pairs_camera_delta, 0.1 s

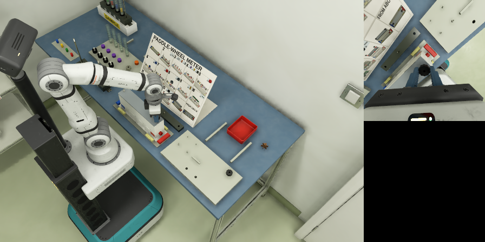R -116 -20 1488, 0 56 83, 7 82 -56, 29. Base. Camera 1356, 0 -56 -83

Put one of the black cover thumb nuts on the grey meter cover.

position x=+0 y=+4 z=+6 grip=-8 | base forward=+0 left=+0 turn_left=+0.0
